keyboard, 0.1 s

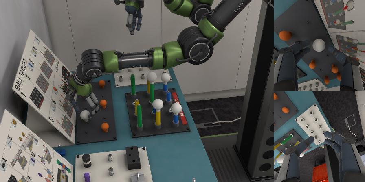R -37 637 1332, 0 100 0, 34 0 94, 26, tips 0 -22 146, 12 21 147, -12 21 147. L -226 795 981, 1 100 0, -89 1 46, 48, tips 0 33 145, 12 -32 147, -12 -32 147. Base. Camera 843, -2 59 81, 100 4 0

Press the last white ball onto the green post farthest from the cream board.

-
